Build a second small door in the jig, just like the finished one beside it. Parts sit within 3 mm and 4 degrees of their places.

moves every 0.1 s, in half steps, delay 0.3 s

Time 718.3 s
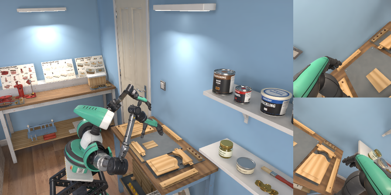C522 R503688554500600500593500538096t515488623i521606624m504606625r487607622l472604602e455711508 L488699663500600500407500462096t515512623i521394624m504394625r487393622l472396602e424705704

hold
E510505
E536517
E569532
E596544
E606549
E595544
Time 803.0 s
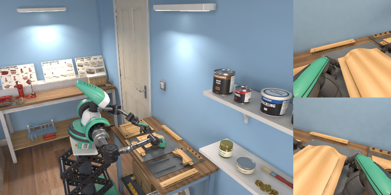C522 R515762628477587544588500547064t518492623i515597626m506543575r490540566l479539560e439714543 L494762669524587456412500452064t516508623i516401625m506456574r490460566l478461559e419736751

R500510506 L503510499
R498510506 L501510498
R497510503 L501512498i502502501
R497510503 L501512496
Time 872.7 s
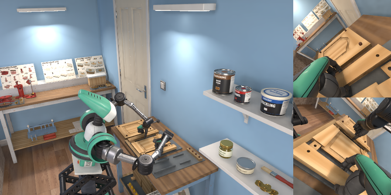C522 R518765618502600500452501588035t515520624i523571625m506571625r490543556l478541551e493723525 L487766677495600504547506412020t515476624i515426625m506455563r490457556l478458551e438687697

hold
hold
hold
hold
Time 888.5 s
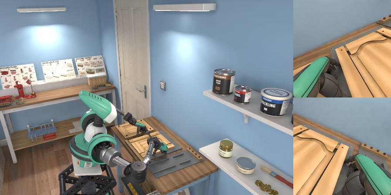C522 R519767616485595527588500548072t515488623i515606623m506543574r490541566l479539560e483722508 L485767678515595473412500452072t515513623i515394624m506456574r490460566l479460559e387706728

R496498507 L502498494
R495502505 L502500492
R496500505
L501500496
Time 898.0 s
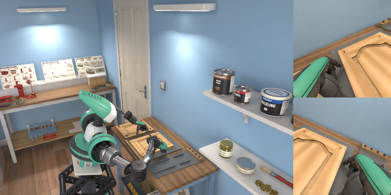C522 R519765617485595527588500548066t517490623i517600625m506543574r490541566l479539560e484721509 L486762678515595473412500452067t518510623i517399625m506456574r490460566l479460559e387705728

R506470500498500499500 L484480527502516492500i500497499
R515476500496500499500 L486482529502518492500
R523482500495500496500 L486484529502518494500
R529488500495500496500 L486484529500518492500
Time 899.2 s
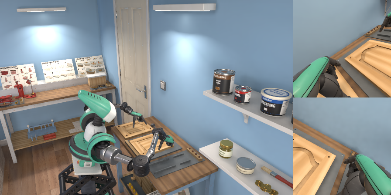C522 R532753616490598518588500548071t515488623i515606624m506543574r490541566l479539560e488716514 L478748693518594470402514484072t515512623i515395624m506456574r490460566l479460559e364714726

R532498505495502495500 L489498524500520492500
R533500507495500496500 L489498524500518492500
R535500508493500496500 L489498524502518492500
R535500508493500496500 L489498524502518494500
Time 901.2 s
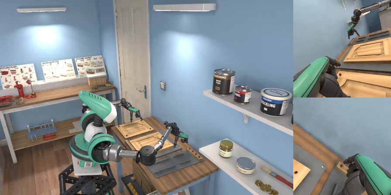C522 R560752620500600500588500547071t515488623i515606624m506543574r490541566l479539560e497713535 L470747713521591464413534534072t515512623i515395624m506456574r490460566l479460559e359719724

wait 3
Ri502500500m500500506
Ri504500500m499507526
Ri507501500m499532545
Ri506503499m500556542
Ri502504499m501550523
Ri502503499m501534505
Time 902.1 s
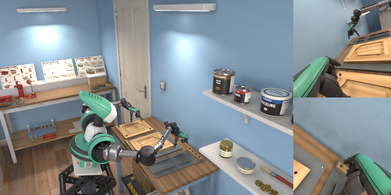C522 R560752621500600500588500547070t515488623i517603625m506543583r490541566l479539560e497714535 L470747713521591464413534534072t515512623i515395624m506456574r490460566l479460559e359719724

Rm501515500
hold
Rm500502500
hold
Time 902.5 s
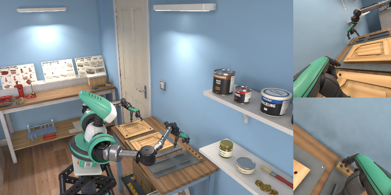C522 R560752621500600500588500547096t515488623i522604625m506596625r490541566l479539560e497714535 L470747713521591464413534534072t515512623i515395624m506456574r490460566l479460559e359719724

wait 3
R506498502t500506501i500496501m500498500
R512500503t500513501i500490501m500493500
R517502505t500517501i500486501m500488500
R523502507t500514501i500488500m500488500
R527502508t500513500i500489500m500488500
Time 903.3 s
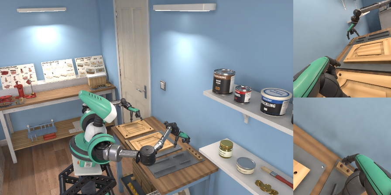C522 R561752621500600500588500547096t515489623i524604625m506606625r490541566l479539560e497713535 L470747713521591464413534534072t515512623i515395624m506456574r490460566l479460559e359719724

R529504508t500513500i500489500m500488500
R528504510t500512500i500489500m500488500
R529504508t500510500i500489500m500488500
R527504508t500509500i500488500m500488500
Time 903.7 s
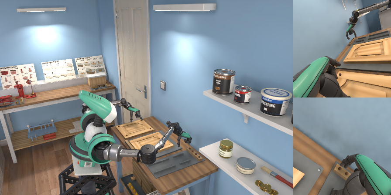C522 R566752622500600500588500547067t515508625i524588626m506592625r490541566l479539560e498714539 L470747713521591464413534534072t515512623i515395624m506456574r490460566l479460559e359719724

R525508507t500509500i500488500m500488500e501496525
R523512507t500508500i500494500m500488500
R521514506t500503500i500494500m500495500
R517520505t500499500i500498500m500499500
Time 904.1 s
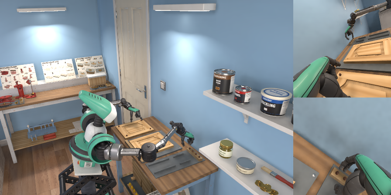C522 R572754624500600500588500547039t515521624i524574626m506576625r490541566l479539560e499715545 L470747713521591464413534534072t515512623i515395624m506456574r490460566l479460559e359719724

R515516504t500505499i500494499m500498499r500500499l500501499
R509512505t500502500i500499500m500497500r500499500l500501500
R506506502t500505499i500497499m500497499r500500499 L498498499
Rt501511497i499495498m500495498r500500497l500500498
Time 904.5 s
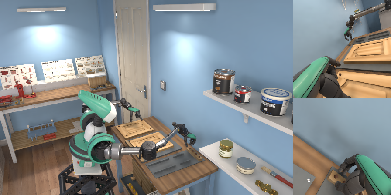C522 R576757625500600500588500547024t515527625i524565626m506567625r490541566l479539560e499715550 L470747713521591464412534534072t515512623i515395624m506456574r490460566l479460559e359718724

R500500500t500499500i500501500m500500501r499500500l500499500
Rm500501501r500500501
Rl500500501
hold
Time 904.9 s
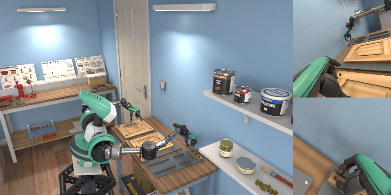C522 R578759625500600500588500547014t515533623i523561624m506563624r490540565l479540559e499716551 L470747713521591464413534534072t515512623i515395624m506456574r490460566l479460559e359718724

hold
R500500500
R500504500
R498508499
R498510499
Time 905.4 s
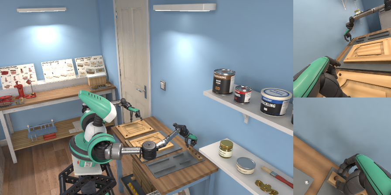C522 R578759625500600500588500547019t515530624i524564625m506564625r490540566l479539559e499716551 L470747713521591464413534534072t515512623i515395624m506456574r490460566l479460559e359718724

R500510500
R499510502
R499510502
R499510502
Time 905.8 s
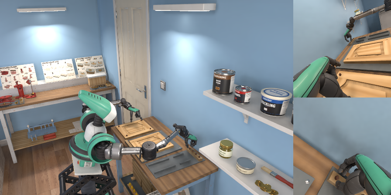C522 R578760625500600500588500547019t515529624i524564625m506564625r490540566l479539559e499717551 L470747713521591464413534534072t515512623i515395624m506456574r490460566l479460559e359718724

R500506500
R498502499
R498500499
hold
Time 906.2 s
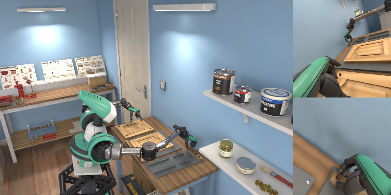C522 R578763626500600500588500547019t515529624i524564625m506564625r490540566l479539559e499718551 L470747713521591464413534534072t515512623i515395624m506456574r490460566l479460559e359718724

hold
R500500500
R500502500
hold
R500502500
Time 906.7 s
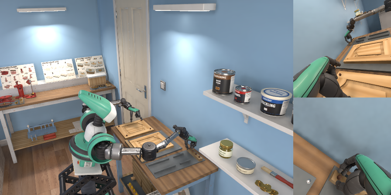C522 R578763626500600500588500547019t515529624i524564625m506564625r490540566l479539559e499718551 L470747713521591464413534534072t515512623i515395624m506456574r490460566l479460559e359718724

R500502500
R498502499
Ri500501500
hold
R500500500
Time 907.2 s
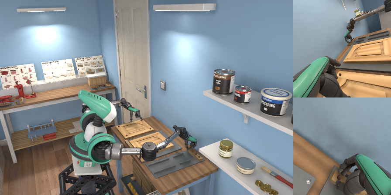C522 R578764626500600500588500547019t515529624i524564625m506564625r490540566l479539559e499718551 L470747713521591464413534534072t515512623i515395624m506456574r490460566l479460559e359718724

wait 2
Rm500501500
hold
Ri500501501
Rt500504500i500496500m500496500
hold
Rt500504500i500495500m500495500
Rt500504500i500495500m500495500
Ri500495500m500495500
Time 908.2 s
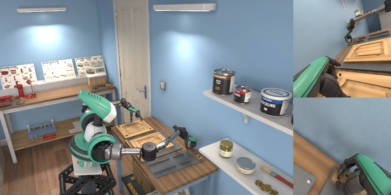C522 R578764626500600500588499547019t515530624i524564626m506564625r490540566l479539559e499718551 L470747713521591464413534534072t515512623i515395624m506456574r490460566l479460559e359718724

Rt500504500i500494500m500495500
Rt500499500i500494500m500499500
Ri500494500m500501500
Rt500504499i499498499m500498499
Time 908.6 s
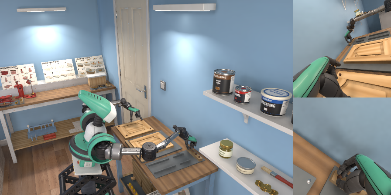C522 R578764626500600500588499547008t515535624i524558626m506558625r490540566l479539559e499718551 L470747713521591464413534534072t515512623i515395624m506456574r490460566l479460559e359718724

Rt501511497i499498498m500495498r500500498l500500498
Rt501514496i499497498m500494498r500500497
Rt501512497i499496498l501500497
Rr500500497
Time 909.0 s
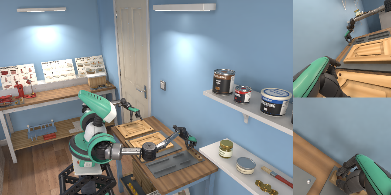C522 R578764626500600501588499547007t515534624i524554626m506557625r490540566l479539559e499718551 L470747713521591464413534534072t515512623i515395624m506456574r490460566l479460559e359718724

Rt501510497m499494497r500500497l501501498
Ri499495498l500500498
Rr500500497l500500498
hold
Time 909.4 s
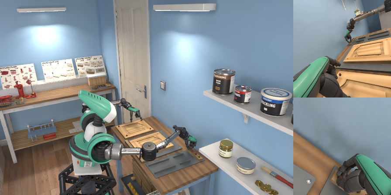C522 R578764626500600500588500547004t515537624i524554625m507557626r490540563l479539556e499718551 L470747713521591464413534534072t515512623i515395624m506456574r490460566l479460559e359718724

R500498500r500501497l500501498
R500496500
R500492500
R500488500t500510497i499496499r499501498l500501498
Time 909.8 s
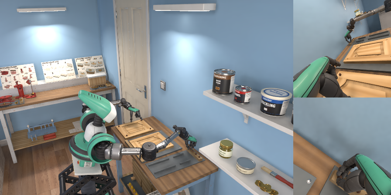C522 R578764626500600500588500547003t516537624i524554625m506556625r490540559l479540554e499718551 L470747713521591464413534534072t515512623i515395624m506456574r490460566l479460559e359718724

R500484500
R500484500
R500484500
R500486500
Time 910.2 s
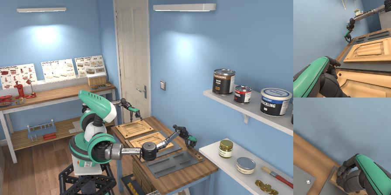C522 R578763626500600500588500547003t516537624i524554625m506556625r490541557l479541552e499718551 L470747713521591464413534534072t515512623i515395624m506456574r490460566l479460559e359718724

R500486500
R500484500
R498484499
R498486499
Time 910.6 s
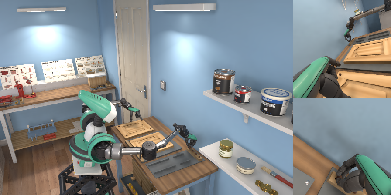C522 R578759626500600500588500547003t516537624i524554625m506556625r490542556l478541551e499717552 L470747713521591464413534534072t515512623i515395624m506456574r490460566l479460559e359718724

R501490498
R500492500t499509496r500501500
hold
hold
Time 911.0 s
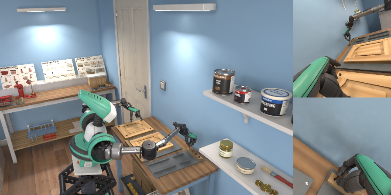C522 R578756626500600500588500547003t516537624i524554625m506556625r490542556l478541551e499715552 L470747713521591464413534534072t515512623i515395624m506456574r490460566l479460559e359718724

hold
R491498502
R482496505
R470496510
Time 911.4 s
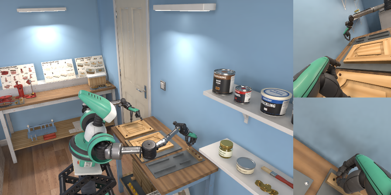C522 R578755626500600500588500547003t516537624i524554625m506556625r490542556l478541551e499715552 L470747713521591464413534534072t515512623i515395624m506456574r490460566l479460559e359718724

R459496513
R453496514
R450494515
R450496517e500492485
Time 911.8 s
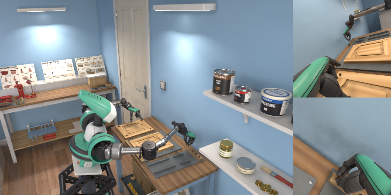C522 R574755627500600500588499547003t515537624i524553625m506556625r490543556l478541551e499715550 L470747713521591464413534534072t515512623i515395624m506456574r490460566l479460559e359718724

R449498519
R449500519
R449498519
R449500519
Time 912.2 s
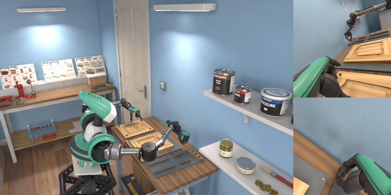C522 R564754631501600501588499547003t515537624i524553625m506556625r490543556l478541551e499714546 L470747713521591464413534534072t515512623i515395624m506456574r490460566l479460559e359718724

R449502519
R451504519
R453506518
R459504513
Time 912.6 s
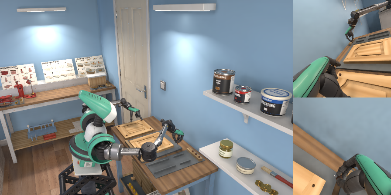C522 R553754635501600501588499547003t515537624i524553625m506556625r490543556l478541551e499714544 L470747713521591464413534534072t515512623i515395624m506456574r490460566l479460559e359719724

R466504511
R475502508e499494502
R484500506
R491498502t499509497m500494497
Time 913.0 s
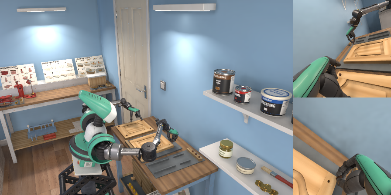C522 R543755639501600500588499547003t515537624i524553625m506556625r490543556l478541551e499714545 L470747713521591464413534534072t515512623i515395624m506456574r490460566l479460559e359719724

hold
R500500500
hold
hold
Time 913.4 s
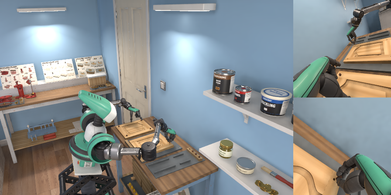C522 R539756641500600500588499547003t515537624i524553625m506556625r490543556l478541551e499714545 L470747713521591464413534534072t515512623i515395624m506456574r490460566l479460559e359718724

hold
R500500500
R498504499
R498506499
R498506499
R498506501
